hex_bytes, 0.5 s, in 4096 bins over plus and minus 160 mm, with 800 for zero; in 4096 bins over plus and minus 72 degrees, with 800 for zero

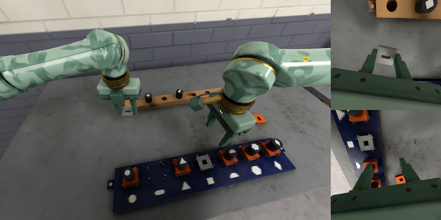R 150 340 209, 0 100 1, -32 -1 95, 60. L -130 351 305, 0 100 1, 100 0 -1, 40. Base. Head 0 49. Camera 442, 0 75 66, 100 0 0

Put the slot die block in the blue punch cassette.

47E9009357FF80978C73B324AC58007FD7FB747BC5800800800800800
